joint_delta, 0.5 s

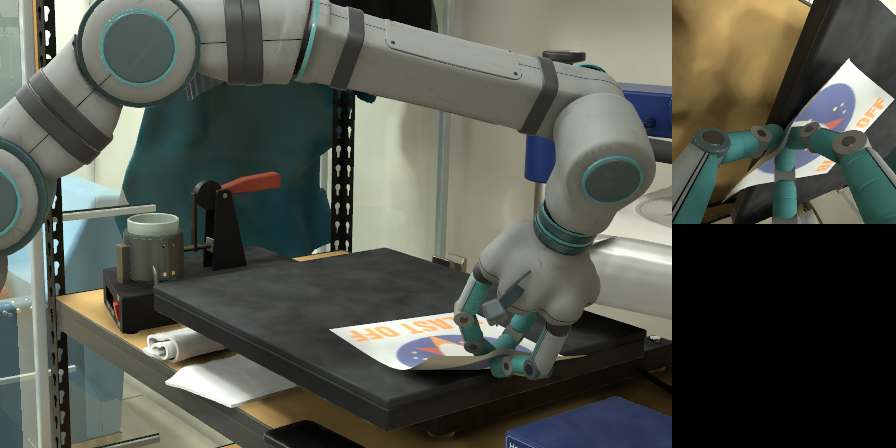R joints -17 26 8 69 30 88 -111, 549 250 21, -30 43 -85, -48 70 53, 0, tips 0 -11 175, 6 4 174, -7 5 174. Camera 533 -871 408, -14 97 -22, 99 14 2

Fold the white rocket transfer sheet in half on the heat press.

R442449496530401463569515t500521486i476485479m524484478
